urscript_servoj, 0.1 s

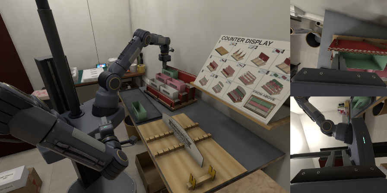R joints 0 59 13 96 29 97 131, 278 2 191, -89 45 0, 0 0 -100, 22. L joints 82 32 -20 51 13 78 -25, 49 771 186, 0 0 -100, 96 -30 0, 2. Torso joints 592. Base. Camera 759 -250 585, -60 64 -47, 75 67 -4
servoj([0.0053, 1.0289, 0.2349, 1.6838, 0.5128, 1.6950, 2.2793]) # right
rq_move(203) # right
servoj([1.4252, 0.5529, -0.3473, 0.8952, 0.2312, 1.3686, -0.4287]) # left
rq_move(251) # left
set_torso([0.592])
set_base([0.000, 0.000, 0.0000])

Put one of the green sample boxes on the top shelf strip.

servoj([1.4173, 0.5507, -0.3511, 0.9002, 0.2234, 1.3613, -0.4233]) # left
rq_move(225) # left
set_base([0.000, 0.000, -0.0002])
